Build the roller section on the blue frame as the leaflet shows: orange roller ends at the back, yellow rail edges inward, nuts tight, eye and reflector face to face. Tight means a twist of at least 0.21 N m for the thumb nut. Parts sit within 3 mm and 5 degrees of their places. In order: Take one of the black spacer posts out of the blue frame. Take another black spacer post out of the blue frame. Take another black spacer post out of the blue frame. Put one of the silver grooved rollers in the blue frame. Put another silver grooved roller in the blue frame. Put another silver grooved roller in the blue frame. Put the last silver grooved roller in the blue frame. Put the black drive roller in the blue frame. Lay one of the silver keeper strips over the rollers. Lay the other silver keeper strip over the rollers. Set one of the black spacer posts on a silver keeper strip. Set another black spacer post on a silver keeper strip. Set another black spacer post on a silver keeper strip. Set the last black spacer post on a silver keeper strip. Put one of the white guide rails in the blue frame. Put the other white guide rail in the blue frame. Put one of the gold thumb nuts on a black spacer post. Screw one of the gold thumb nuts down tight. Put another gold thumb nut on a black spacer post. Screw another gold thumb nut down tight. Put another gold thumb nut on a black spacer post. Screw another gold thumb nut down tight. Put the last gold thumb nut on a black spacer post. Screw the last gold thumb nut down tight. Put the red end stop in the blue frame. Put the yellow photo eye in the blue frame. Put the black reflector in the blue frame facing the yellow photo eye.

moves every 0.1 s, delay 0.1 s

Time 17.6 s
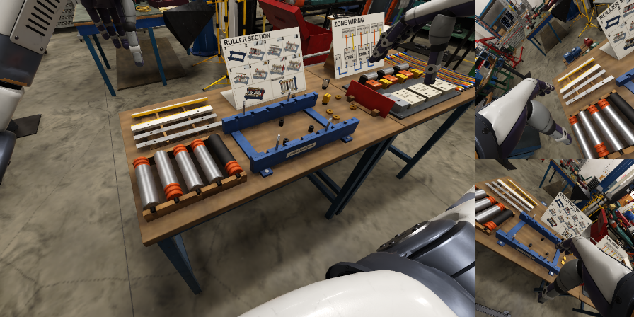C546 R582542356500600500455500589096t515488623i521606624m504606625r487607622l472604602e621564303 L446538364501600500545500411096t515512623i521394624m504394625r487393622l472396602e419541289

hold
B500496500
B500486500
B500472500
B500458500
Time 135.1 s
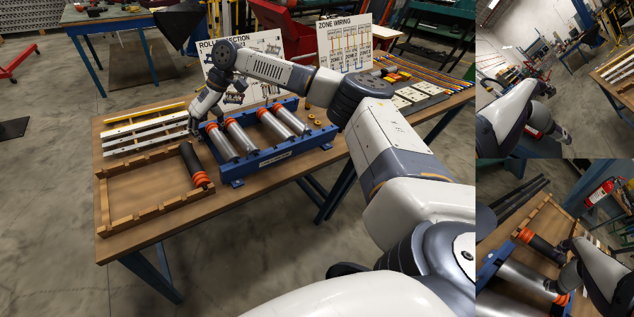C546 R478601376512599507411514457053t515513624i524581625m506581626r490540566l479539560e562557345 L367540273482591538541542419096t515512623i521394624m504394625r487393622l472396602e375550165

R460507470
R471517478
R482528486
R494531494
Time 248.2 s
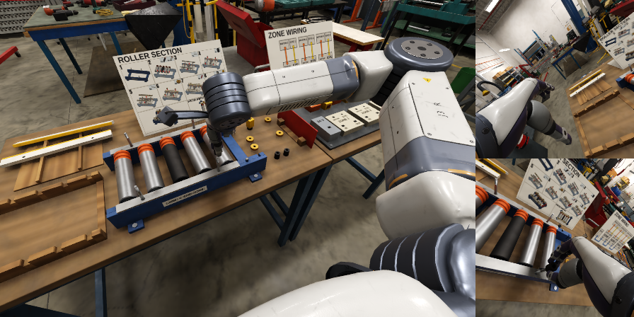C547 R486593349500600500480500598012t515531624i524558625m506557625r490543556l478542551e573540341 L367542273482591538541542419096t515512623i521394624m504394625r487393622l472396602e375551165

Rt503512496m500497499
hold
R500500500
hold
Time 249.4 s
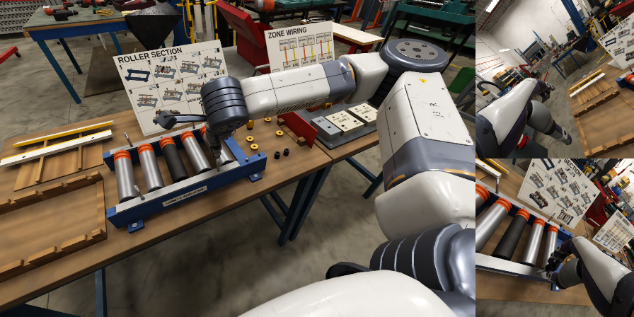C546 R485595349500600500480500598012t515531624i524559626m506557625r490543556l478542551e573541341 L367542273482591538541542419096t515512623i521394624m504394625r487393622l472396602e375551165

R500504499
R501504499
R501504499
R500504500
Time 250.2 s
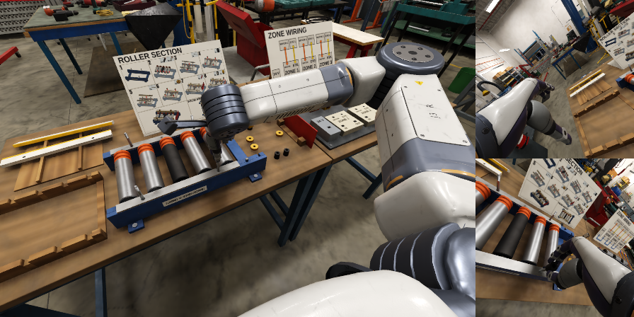C546 R485597349500600500480500598012t515531624i524558625m506557625r490543556l478542551e572542342 L367542273482591538541542419096t515512623i521394624m504394625r487393622l472396602e375551165

hold
hold
hold
hold
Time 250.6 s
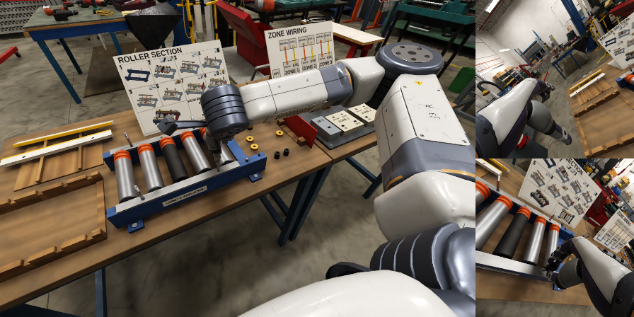C546 R485597349500600500480500598012t515531624i524559625m506557625r490543556l478542551e572542342 L367542273482591538541542419096t515512623i521394624m504394625r487393622l472396602e375551165

hold
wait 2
R501503499
hold
R501504500
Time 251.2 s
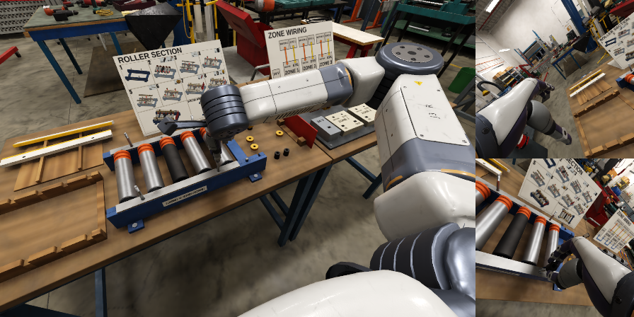C546 R485597349500600500480500598012t515531624i524559625m506557625r490543556l478542551e572542342 L367542273482591538541542419096t515512623i521394624m504394625r487393622l472396602e375551165

R501506500
R501507500
R501505500t501511498i497490497
R501504499
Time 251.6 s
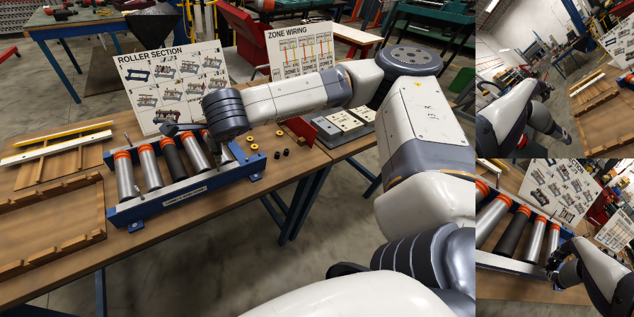C547 R486599349500600500480500598012t515531624i524559626m506557625r490543556l478542551e573543342 L367542273482591538541542419096t515512623i521394624m504394625r487393622l472396602e375551164

R500504499
R500504499
R500504500
R500503500
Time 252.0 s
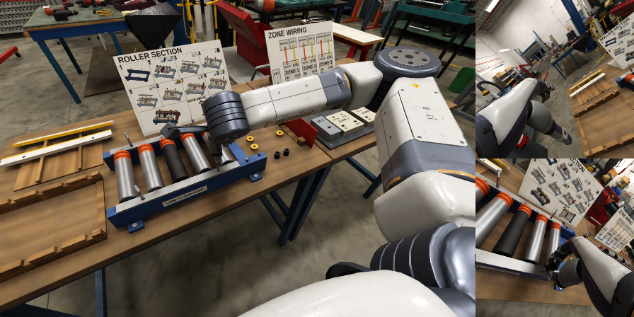C546 R486600349500600500480500598012t515532625i523559626m506558625r490543556l478542551e573544342 L367542273482591538541542419096t515512623i521394624m504394625r487393622l472396602e375551165

hold
hold
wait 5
R500502499
R500504499
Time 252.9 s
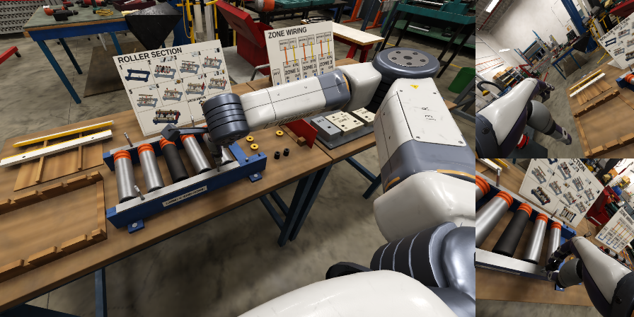C547 R486601349500600500480500598012t515531625i523559626m506558625r490543556l478542551e572544342 L367542273482591538541542419096t515512623i521394624m504394625r487393622l472396602e375551165

R500506499
R500508499
R500510499
R499511499
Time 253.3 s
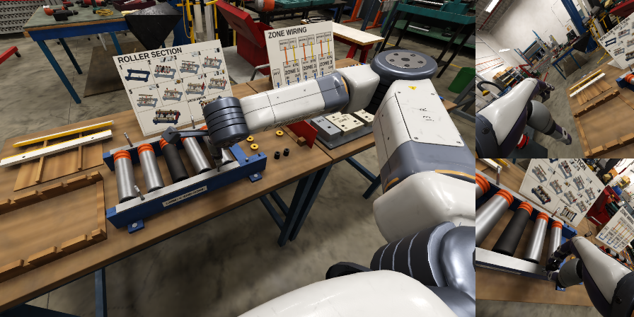C547 R486603349500600500480500598012t515531625i523559626m506558625r490543556l478542551e572545342 L367542273482591538541542419096t515512623i521394624m504394625r487393622l472396602e375551164

R500511499
R500510499
R500509499
R500508499
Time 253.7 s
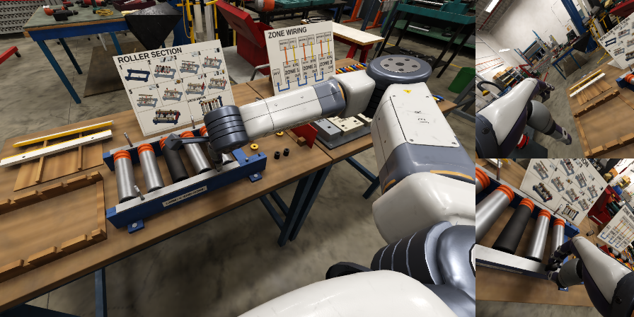C547 R486607349500600500480500598012t514532625i523559626m506558625r490543556l478542551e572548342 L367542273482591538541542419096t515512623i521394624m504394625r487393622l472396602e375551164

R500505499
R500503499
hold
hold
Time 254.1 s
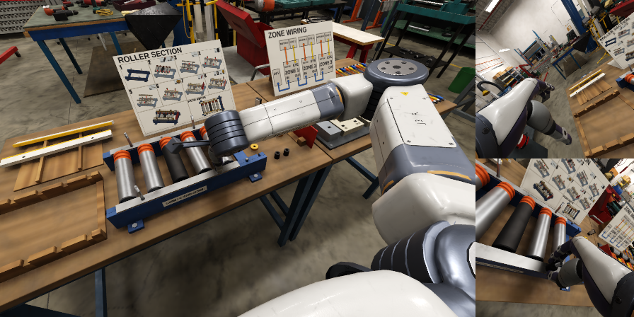C547 R486609349500600500480500598012t514532625i523559626m506558625r490543556l478542551e572549342 L367542273482591538541542419096t515512623i521394624m504394625r487393622l472396602e375551164

hold
Rt501505498i499495498m500498499
Rt500501500i500499500m500499500
Rt500498500i500502500m500502500
Rt500496500i500504500m500504500
Rt500490500i500511499m500512499r500499502l500499501
Rt501493500i500511499m500513499r500498506l501498505
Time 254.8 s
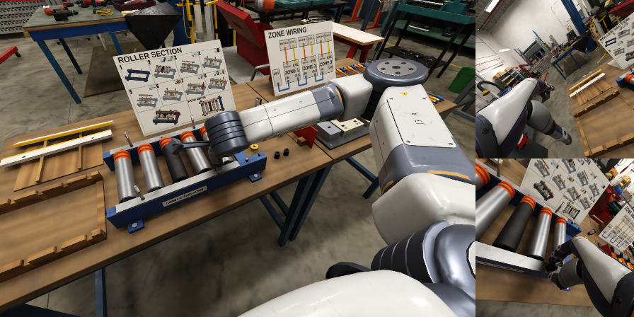C546 R486610348500600500480500598018t514529624i523563626m506561626r490543556l478542551e572549342 L367542273482591538541542419096t515512623i521394624m504394625r487393622l472396602e375551165

Rt501496500i500507499m500508500r500499505l500499504
Ri500501500m500502500r500499503l501498504
Rr500500502l500499504
Rm500499500r500500502l501499504
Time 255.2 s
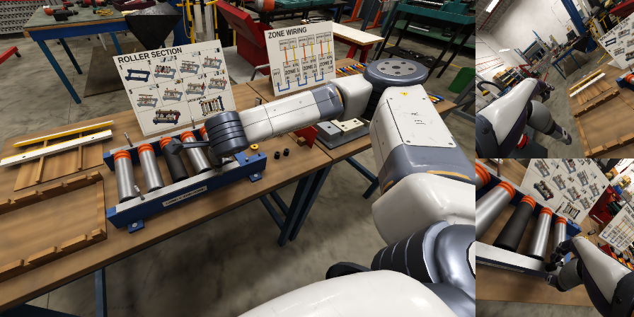C546 R486610348500600500480500598033t515523624i523571625m506571625r490541561l478539555e572549342 L367542273482591538541542419096t515512623i521394624m504394625r487393622l472396602e375551165

Rr500500502l500501503
Rt500501500r500500502l500500502
Rr500500502l500500501
R500499500r500500502
R500496501r500500502
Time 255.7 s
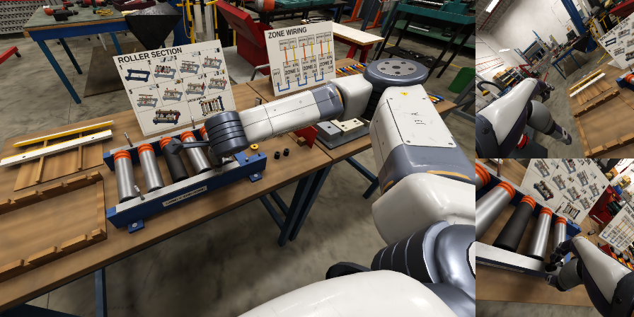C546 R486610348500600500480500598032t515524624i523570626m506570625r490541564l478539559e572549342 L367542273482591538541542419096t515512623i521394624m504394625r487393622l472396602e375551165

R500491502
R500485502
R500480500t500499500e502487499
R501473500
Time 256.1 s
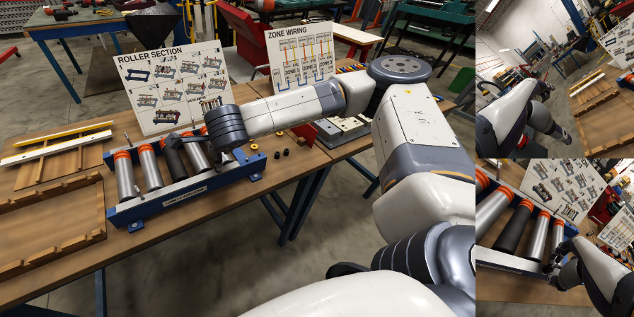C546 R486606349500600500480500598031t515524624i523570626m506570625r490541566l479539559e572548342 L367542273482591538541542419096t515512623i521394624m504394625r487393622l472396602e375551165

R503469502
R512472507500498500500
R523477513500496500500
R535490521500494500500
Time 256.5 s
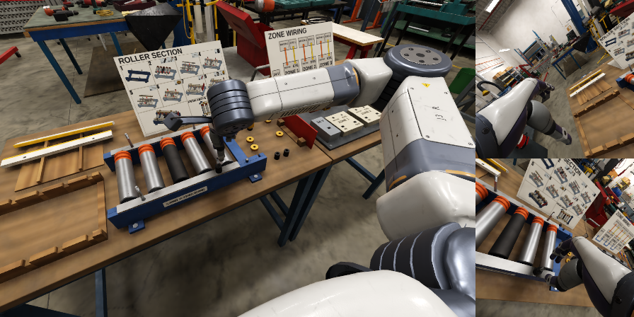C546 R489595351500600500478500598032t515523624i523570626m506570625r490541566l479539559e576543341 L367543273482591538541542419096t515512623i521394624m504394625r487393622l472396602e376551164

R541500527500493500500
R543506529500493500500
R542507528500493500500
R542506527500492500500
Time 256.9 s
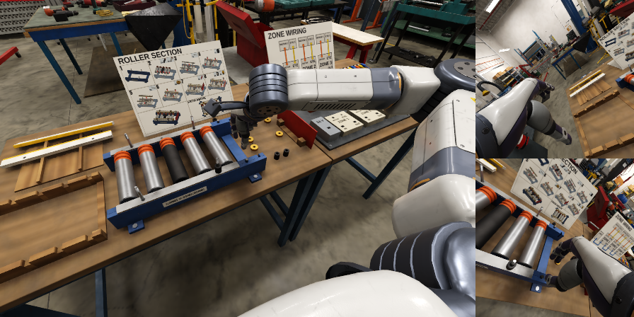C547 R504595361500600500469500595032t515523624i523570626m506570625r490541566l479539559e593546332 L367543273482591538541542419096t515512623i521394624m504394625r487393622l472396602e375551164

R542506526500492500500
R542509526500493500500
R540514527501494500500
R536522526501495500500
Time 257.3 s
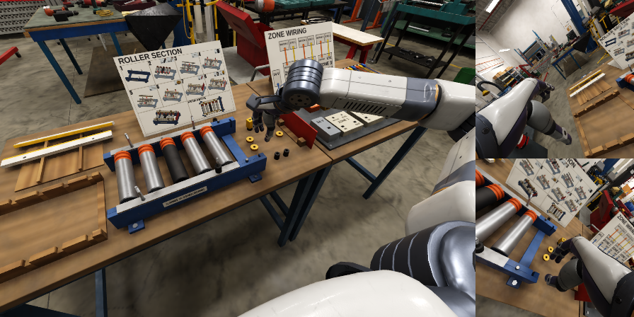C546 R521598371500600499460501591032t515523624i523570626m506570625r490541566l479539559e608550321 L367543273482591538541542419096t515512623i521394624m504394625r487393622l472396602e375551164

R532529523500496500500
R525535516
R519536511
R512534506
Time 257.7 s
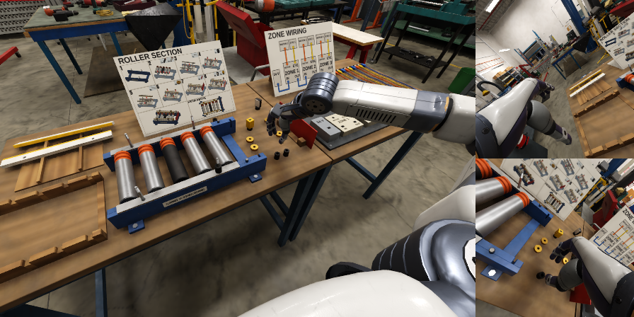C546 R532609379500600499455501589032t515523624i523570626m506570625r490541566l479539559e614553314 L367543273482591538541542419096t515512623i521394624m504394625r487393622l472396602e375551164

R509530504
R504525501
R502520500
R500515500
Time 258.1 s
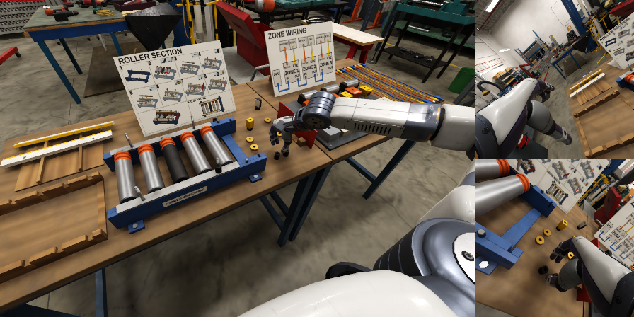C546 R536621381500600500455501590032t515523624i523570626m506570625r490541566l479539559e614555313 L367543273482591538541542419096t515512623i521394624m504394625r487393622l472396602e375551164

R500511500
hold
R500502500
hold
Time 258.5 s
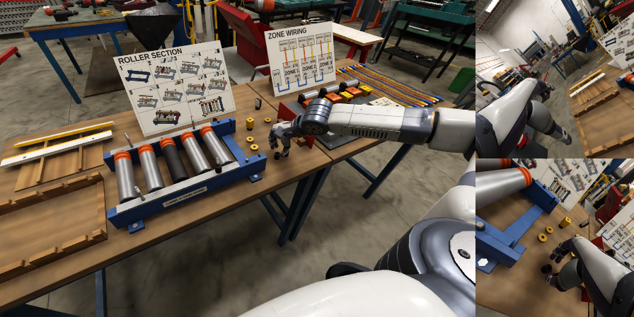C546 R536625381500600500456500590032t515523624i523570626m506570625r490541566l479539559e614556314 L367543273482591538541542419096t515512623i521394624m504394625r487393622l472396602e375551164

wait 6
R499502500
R499505500e498497502
R500509501 Le499502502
R501510501e498499502
R501511501 Le498505503
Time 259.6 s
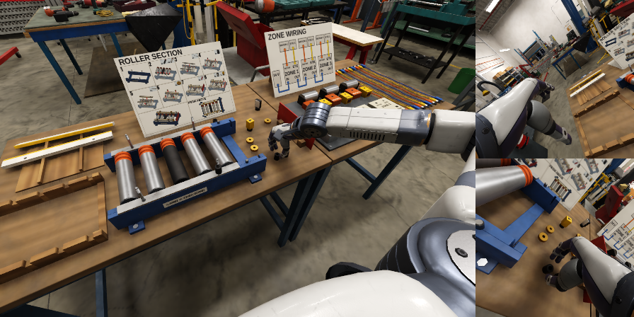C546 R536627381500600500456500590032t515523624i523570626m506570625r490541566l479539559e613556315 L367543273482591538541542419096t515512623i521394624m504394625r487393622l472396602e376551164

R500508501e498497503
R500509500 Le498505503
R499503501e499497502
hold
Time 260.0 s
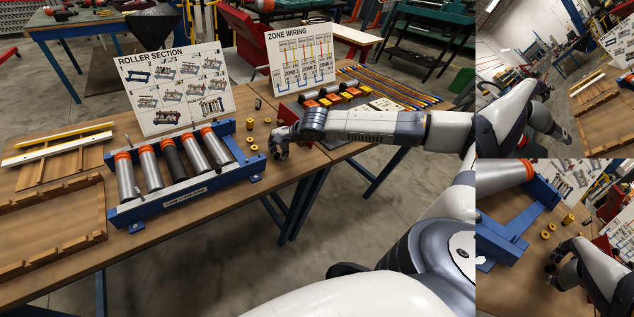C546 R536630381500600500456500590032t515523624i523570626m506570625r490541566l479539559e613556316 L367543273482591538541542419096t515512623i521394624m504394625r487393622l472396602e375551164

R500500501
hold
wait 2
Rt500505500i500495500m500495500
hold
